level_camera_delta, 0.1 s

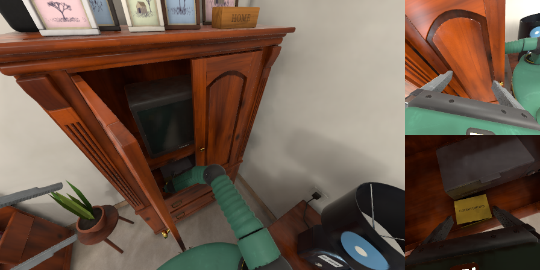R -208 941 481, -18 88 45, 93 0 38, 110. L -313 331 106, 56 47 68, 49 48 -73, 110. Base. Camera 991, 0 67 74, 100 0 0

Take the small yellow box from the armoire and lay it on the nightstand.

R495514512501500500500 L500500500 B500500500
